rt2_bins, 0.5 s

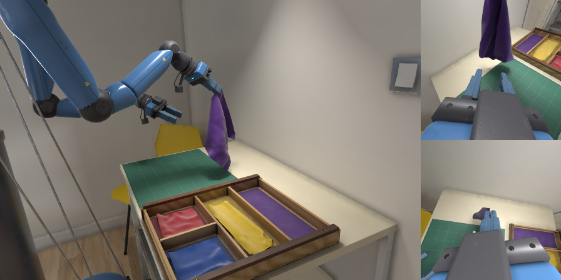R 655 -40 1137, 75 0 -66, 24 -93 27, 2. L 529 111 1021, 68 -59 -43, -72 -65 -24, 40. Base. Camera 195 -1021 1286, 37 88 -31, 91 -41 -7

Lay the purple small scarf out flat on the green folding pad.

0 105 131 127 157 131 97 242 111 114 107 96 139 130 145 128 128 128
